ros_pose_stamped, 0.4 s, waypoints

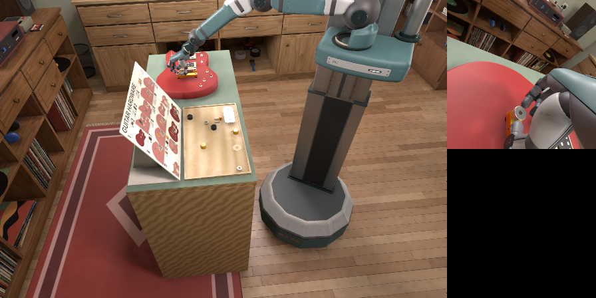R 127 -749 922, 4 -1 -100, 1 -100 1, 14, tips 17 26 107, 17 67 107, 6 43 74. Base. Camera 1167 74 1728, -61 -34 -72, -46 89 -2
pose: {position: {x: 0.1266, y: -0.7486, z: 0.9223}, orientation: {x: 1.000, y: 0.003, z: 0.022, w: 0.003}}
gripper: {position: 0.0142}
thumb: {thumb_x: 0.0166, thumb_y: 0.0262, thumb_z: 0.1066}
index: {index_x: 0.0172, index_y: 0.0672, index_z: 0.1074}
middle: {middle_x: 0.0063, middle_y: 0.0435, middle_z: 0.0738}
base: {forward: 0.0000, left: 0.0000, turn_left: 0.000}

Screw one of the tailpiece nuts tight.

pose: {position: {x: 0.1268, y: -0.7497, z: 0.9226}, orientation: {x: 0.996, y: 0.079, z: -0.034, w: 0.003}}
gripper: {position: 0.0141}
thumb: {thumb_x: 0.0167, thumb_y: 0.0262, thumb_z: 0.1065}
index: {index_x: 0.0170, index_y: 0.0672, index_z: 0.1073}
middle: {middle_x: 0.0063, middle_y: 0.0434, middle_z: 0.0734}
